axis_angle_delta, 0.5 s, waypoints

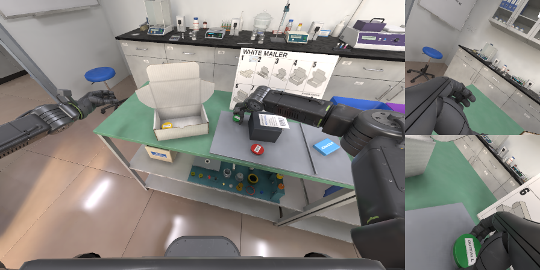R 650 -179 820, 0 1 -100, 98 18 0, 48, tips 13 7 105, 17 68 106, 4 67 105, -11 60 102, -23 60 92. L 611 363 967, 59 -75 -29, -79 -62 2, 53, tips 13 -6 104, 18 -72 105, 3 -72 105, -10 -72 102, -23 -74 92. Base. Head 0 48. Camera 132 1 1273, 67 0 -75, 0 -100 0

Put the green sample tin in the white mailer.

right position: 0.0 0.0 0.0; rotation: 0.75 0.30 -0.58 0.2; gripper: 2.9; thumb: 0.1 2.0 -0.2; index: 0.0 -1.0 -0.1; middle: 0.0 -0.6 -0.1; ring: 0.0 0.3 0.0; little: 0.0 0.4 0.0
left position: 0.0 0.0 0.0; gripper: 5.3; thumb: 0.0 0.0 0.0; middle: 0.0 0.0 0.0; ring: 0.0 -0.1 0.0; little: 0.0 0.0 0.0
base: 0.0 -0.1 0.0
head: -0.1 0.0
